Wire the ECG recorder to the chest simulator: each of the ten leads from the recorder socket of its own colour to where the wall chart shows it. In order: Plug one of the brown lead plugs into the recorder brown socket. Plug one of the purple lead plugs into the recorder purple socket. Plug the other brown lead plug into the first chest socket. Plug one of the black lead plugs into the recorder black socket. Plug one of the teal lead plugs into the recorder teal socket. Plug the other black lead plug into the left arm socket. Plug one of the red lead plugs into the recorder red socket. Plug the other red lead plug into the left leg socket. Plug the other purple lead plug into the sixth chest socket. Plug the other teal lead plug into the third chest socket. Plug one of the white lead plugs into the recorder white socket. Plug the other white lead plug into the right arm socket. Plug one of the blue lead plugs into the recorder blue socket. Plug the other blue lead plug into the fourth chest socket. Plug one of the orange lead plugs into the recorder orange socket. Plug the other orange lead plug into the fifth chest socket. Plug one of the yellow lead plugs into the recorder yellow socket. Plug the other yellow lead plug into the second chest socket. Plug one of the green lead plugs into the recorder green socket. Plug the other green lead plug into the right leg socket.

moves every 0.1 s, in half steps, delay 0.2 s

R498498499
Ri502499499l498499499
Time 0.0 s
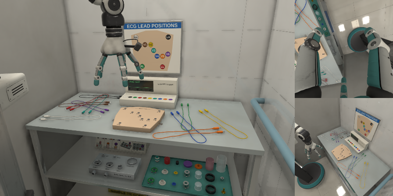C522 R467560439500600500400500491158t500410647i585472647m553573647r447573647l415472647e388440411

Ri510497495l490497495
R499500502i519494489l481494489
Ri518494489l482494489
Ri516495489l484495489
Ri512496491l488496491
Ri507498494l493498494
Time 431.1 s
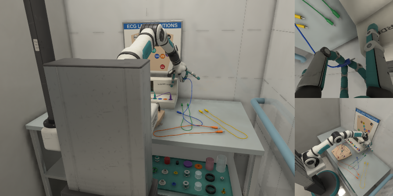C522 R561611603541588523523466591012t500490630i594469644m510515637r493512632l392465633e501525497

hold
R489502498
R477506499
R474504499502498501500
R480498499502498504500
R487494497501498508500
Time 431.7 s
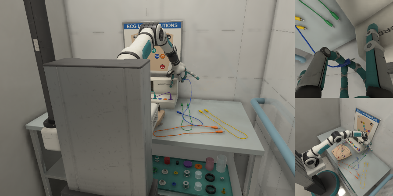C522 R558612603541588523523466591011t500490630i594469644m509514638r493512632l390464631e500524497

R493490496504496511500
R493490499504494511500
R491490498502494513500
R491490498504496514500
R490490499504496514500
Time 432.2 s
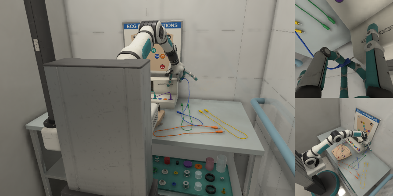C522 R555611603532591526522466591011t500489630i594469644m508515638r493512632l390464631e501522495

R490490499502496513500
R491492498502496513500
R491492498505494512500
R492492501505494512500
R492494501502496513500
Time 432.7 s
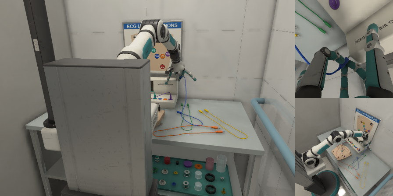C522 R552609603520593530523466591010t500489630i594469644m508514638r494511631l390464631e503520494

R489496501502496513500
R486494501504496511500m506506504l498499499
R484494500503496508500m505505504
R487494500m504504504
R491492495
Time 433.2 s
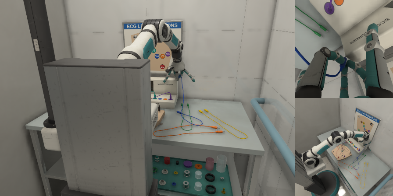C522 R549608604509594533523465591012t500489631i594469644m510515639r493512632l389464630e504520493

R490486475r506489491
R482480450497500500500l500500499
R466482423494500500500
R452492403492500501500
R439502393487500500500
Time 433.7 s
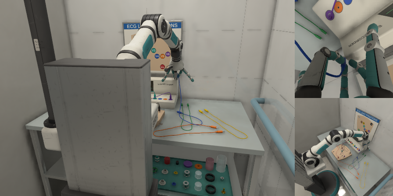C522 R545605597508594533523466591015t500489631i594469644m513518641r494512632l389464630e501509487

R429506399482500500500
R416508435473500501500
R412510480467502501500
R430520532467502501500
R455530567473502501500
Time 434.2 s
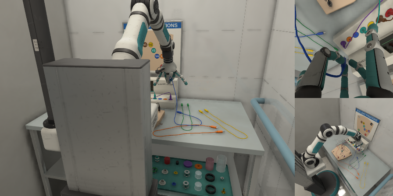C522 R527606575508598517523481596015t500489631i594469644m513517641r494512632l390464630e491498480

R474548567480502501500
R483568544489500501500
R492576519494500500500
R497568503
R500544497
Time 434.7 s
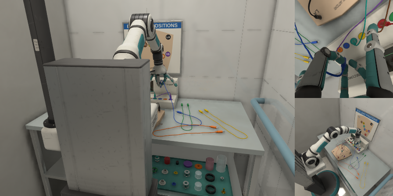C522 R517620588508600498524500597015t500490631i594469644m513517641r494512632l390464630e490520497

R500518497
R500502497
hold
hold
R504504498502500504500
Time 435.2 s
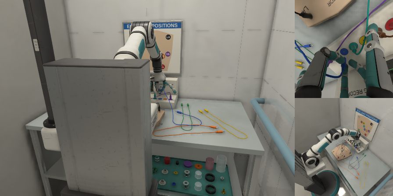C522 R516628588508600498524500597015t500490631i594469644m513517641r494512632l390464630e490522499

R507508498503500508500
R508512497503500508500
R505510497503500508500
hold
hold
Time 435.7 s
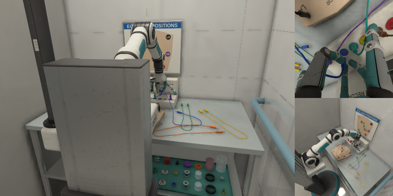C522 R517630588503600499524500597015t500490631i594469644m513517641r494512632l390464630e493524499

R500498497
hold
hold
R500504494
R499510492
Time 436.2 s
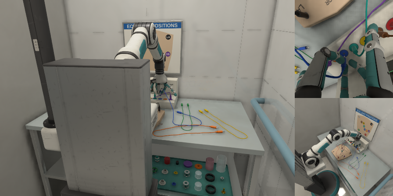C522 R517631588502600500524500597015t500490631i594469644m513517641r494512632l390464630e493524498

R499512492
R500510494
R500508497
R500506500
R501504498
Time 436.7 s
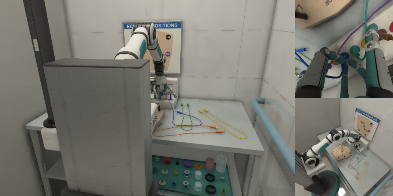C522 R517634587502600500524499597015t500490630i594469644m513517641r494513632l390464630e493524499

R501504496
R501504496
hold
hold
R500502497499500502500
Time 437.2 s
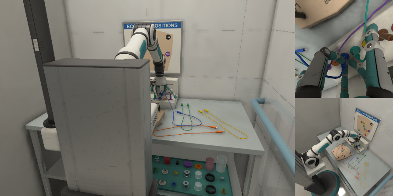C522 R517635587502600500524499597014t500490630i594469644m513517641r494513632l390464630e493525499

R500504497
R500506497500500503500
R500506497
R500506497
R498506499
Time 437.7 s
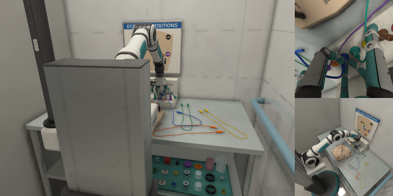C522 R517635587501600500524500597014t500490630i594469644m513517641r494513632l390464630e493525499

hold
hold
hold
Rt500494503i516495489m497495491r496500501l498500500
Rt500490503i516495488m498497492r494502501
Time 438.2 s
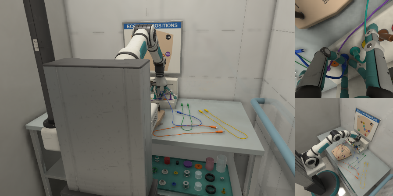C522 R517636587501600500524500597014t500490630i594469644m513517641r494513632l390464630e493526499

Rt500490504m499498493r493503502l499500500
Rt500494502i507498494
Rt500500499r499501500
Rt500502499i504499497r501500500l499499498
R503492497
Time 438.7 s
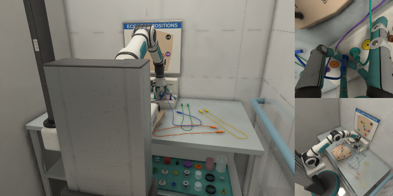C522 R516636587500600500524500597022t500480633i606465635m511514633r488515633l389464631e493526500

R504484498l497499497
R504474498i504499497r501500500l498500498
R503470500i504499496
R503476500i504499496l496499496
Rl498499498
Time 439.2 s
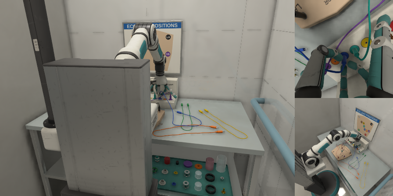C522 R517632587500600500524500597020t500482633i610464632m511514633r489515633l391465632e493524499

hold
Rl497499498
Rl496499496
Rt500503500m497497500r502497500l497499497
Rt500505500m497496500r503496500
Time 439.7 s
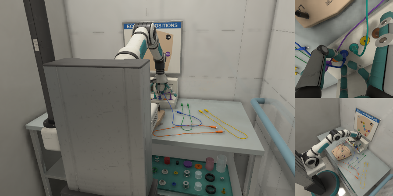C522 R517631588500600500524500597020t500482633i612463629m511514633r489515633l389464631e493524498

Rt500505500m497496500r503496500
Rt500505500m497495500r503495500
Rt500505500m497495500r503495500
Rt500505500m496495499r503495499
Rt500505500m495495500r504495500
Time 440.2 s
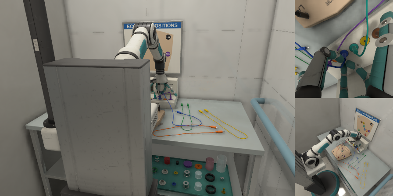C522 R517631588500600500524500597007t500489633i612463629m507509634r493509633l387463629e493524498

Rt500500499m499500498r505495501
Rt500502499m498498498r502499499
Rt500508494i498501502m495494494r505495494l503501502
R500502497t500514490i495502505m491489490r506492490l506502505
R500504497i494502505l506502505
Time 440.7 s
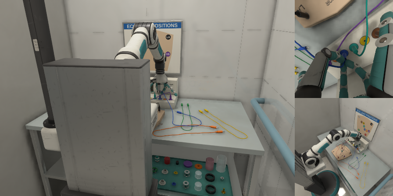C522 R517631588500600500524500597002t500490633i612464629m506508634r496506634l388464630e493524498

R501510496t500514489i494502505m491488489r507491490l506502505
R503516497t500515488i494502505m491487488r508490489l506502505
R503522497t500516486i494502505m490486486r509488487l506502505
R500526497i494502504l506502504
R500524497i494502504m490486487l506502504
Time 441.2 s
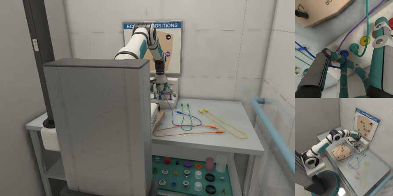C522 R517632588500600500524500597001t500491633i604466637m506508634r495506633l397467637e493525499

R498528496i494502504l507502504
R500530494499500502500t500516487i493502504l507502504
Rl507502504
R500526494l506502503
R498520496i497501501l505502502
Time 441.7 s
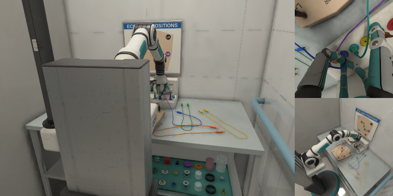C522 R517632588500600501524499597002t500491633i594470643m506508634r495506633l406469643e494525499

R498512496i497501501
R498506496
R498502496i498501501
hold
hold
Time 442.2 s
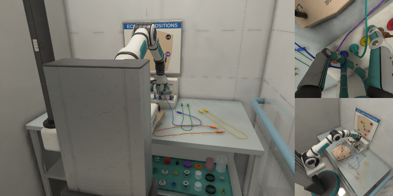C522 R517632588500600500524500597001t500491633i590471644m506508634r495506633l411471645e493525499

R500498497
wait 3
Rt500514487i501499500m491487487r508490488l498499500
Rt500503493i509497495m498496494r501499495l491497496
Rt500488498i516495490m508510500r492511501l483494490
Rt500484500i517494488m511514499r490514500l482494488
Rt500482503m511515500r489515501l485495488
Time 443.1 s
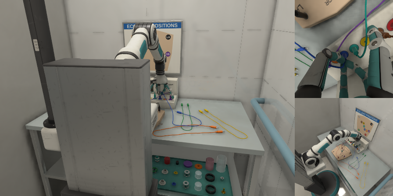C522 R517632587500600500524500597002t500491632i594470643m505508633r495506632l406470643e493525499

Rt500489501i509497493m507509500r493510500l490497492
Rt500495500m503504500
Ri504499497
Ri502499498
hold
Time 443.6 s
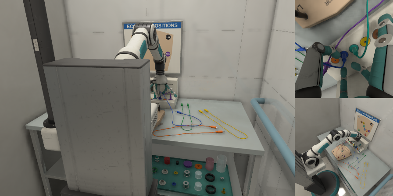C522 R517632588500600500524500597040t500472633i612464630m517523633r483522633l387463629e493524499

R501492496
R501478496
R501456496
R501424496
R513410482500506500500
R543426450500520500500
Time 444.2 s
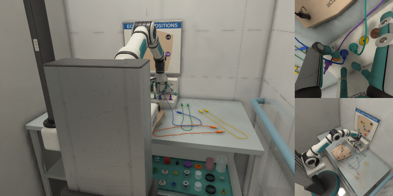C522 R517626587500600500524500597040t500472633i613463629m517523633r483522633l387463629e493519496

R572456419500532500500
R586478406500538500500
R586496403499538502500
R581514406499536502500
R569534420498532499500
